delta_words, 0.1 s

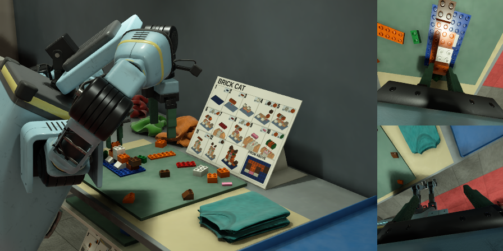R -70 473 1436, 0 100 0, 38 0 -92, 110. L -266 731 2029, 0 100 0, -84 0 -55, 31. Base. Camera 1613, 0 31 95, 100 1 0

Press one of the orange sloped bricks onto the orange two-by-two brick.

R right 0 L right 2 down 4 near 4 close 31 B500500500
